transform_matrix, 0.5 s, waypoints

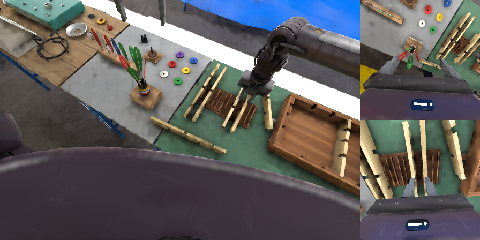R 518 -204 102, 0 0 -100, -37 -93 0, 28. L 564 196 364, 0 0 -100, 0 -100 0, 110. Base. Camera 118 9 653, 42 7 -91, 17 -99 0
right matrix: 0.929 -0.370 -0.004 0.518 -0.370 -0.929 -0.003 -0.204 -0.003 0.004 -1.000 0.102; gripper: 0.028
left matrix: 1.000 0.000 -0.002 0.564 0.000 -1.000 0.001 0.196 -0.002 -0.001 -1.000 0.364; gripper: 0.110
base: 0.000 0.000 0.000

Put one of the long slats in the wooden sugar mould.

right matrix: 0.929 -0.370 -0.001 0.570 -0.370 -0.929 -0.001 -0.029 -0.001 0.001 -1.000 0.098
left matrix: 1.000 0.000 -0.003 0.564 0.000 -1.000 0.001 0.198 -0.003 -0.001 -1.000 0.364
